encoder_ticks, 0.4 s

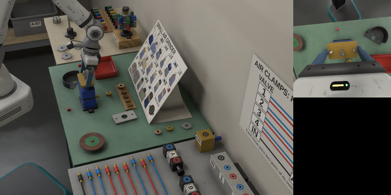R joints 41 20 122 -4 52 -9, 339 -255 143, -22 12 -97, 49 87 0, 96. Torso joints 544. Base. Camera -528 -1378 1128, 59 52 -62, 67 -74 1
2512,2277,3433,2005,2643,1949,96,544,0,0,2048

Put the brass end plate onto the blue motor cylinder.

2511,2288,3438,2003,2628,1950,83,544,0,0,2048
